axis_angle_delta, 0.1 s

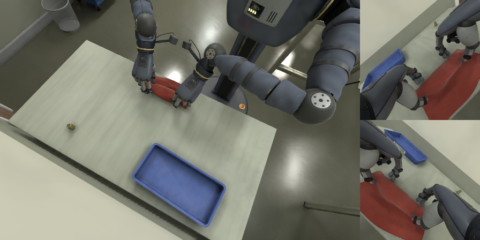R 474 -242 911, 2 11 -99, 95 32 5, 37, tips 15 21 125, 24 73 126, 7 73 126, -10 41 66, -21 39 59. L 457 -106 909, 4 -11 -99, -99 14 -5, 38, tips 15 -20 124, 24 -73 125, 6 -73 125, -10 -40 67, -21 -39 60. Camera 756 48 1536, -33 -16 -93, -54 84 5

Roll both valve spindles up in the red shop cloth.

right position: -0.2 -0.1 0.3; rotation: 0.29 -0.95 -0.13 4.3; gripper: 3.7; thumb: 0.0 0.0 0.0; index: 0.0 0.0 0.0; middle: 0.0 0.0 0.0; ring: 0.0 0.0 0.0; little: 0.0 -0.1 0.0
left position: -0.4 -0.1 0.4; rotation: -0.06 -0.94 0.32 4.1; gripper: 3.7; thumb: 0.0 0.0 0.0; index: 0.0 0.1 -0.1; middle: 0.0 0.0 0.0; ring: 0.0 0.0 0.0; little: 0.0 0.0 0.0
